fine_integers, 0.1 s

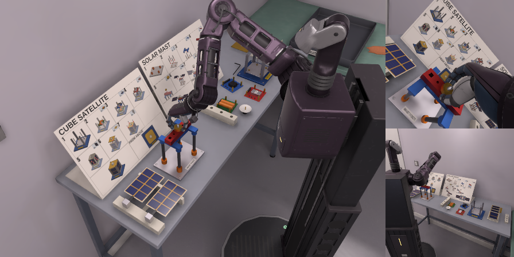R 453 -110 185, -1 0 -100, 93 -36 -1, 28, tips 14 20 104, 19 60 105, 5 61 105, -8 34 55, -18 33 49. Base. Camera 347 788 1099, 4 -70 -71, -100 -6 0
45321,-11012,18537,-25850,-17802,153,2847,1393,1979,10421,1942,6050,10491,493,6123,10515,-824,3356,5474,-1788,3279,4942,0,0,0

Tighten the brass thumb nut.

45309,-11222,18518,-23740,-20588,38,1867,1362,2902,10265,1940,5636,10447,493,5609,10409,-826,3410,5433,-1731,3286,4944,-7,-13,-2
